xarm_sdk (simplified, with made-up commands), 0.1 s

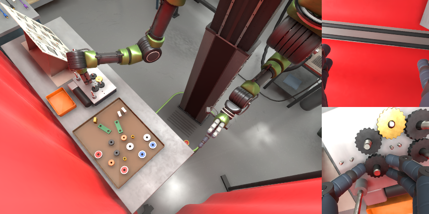R 467 -468 918, -2 4 -100, 30 95 3, 28, tips 0 -22 145, 12 23 146, -12 22 147. L 360 215 1071, 100 0 7, 7 0 -100, 126, tips 0 75 145, 12 -74 147, -12 -74 147. Base. Camera 694 193 1857, -36 -24 -90, -67 74 7
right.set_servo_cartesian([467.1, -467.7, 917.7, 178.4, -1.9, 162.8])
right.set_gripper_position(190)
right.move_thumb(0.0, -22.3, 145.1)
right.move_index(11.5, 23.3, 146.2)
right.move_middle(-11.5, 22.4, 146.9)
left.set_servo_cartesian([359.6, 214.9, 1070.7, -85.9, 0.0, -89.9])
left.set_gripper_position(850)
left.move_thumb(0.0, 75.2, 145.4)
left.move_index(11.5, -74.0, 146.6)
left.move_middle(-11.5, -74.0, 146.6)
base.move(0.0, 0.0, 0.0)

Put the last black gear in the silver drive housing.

right.set_servo_cartesian([466.8, -467.5, 913.0, 178.3, -2.0, 162.8])
right.set_gripper_position(88)
right.move_thumb(0.0, -15.1, 143.0)
right.move_index(11.5, 16.6, 144.4)
right.move_middle(-11.5, 14.5, 143.9)
left.set_servo_cartesian([359.5, 214.9, 1070.7, -85.9, 0.0, -89.9])
left.move_index(11.5, -74.1, 146.5)
left.move_middle(-11.5, -74.1, 146.5)
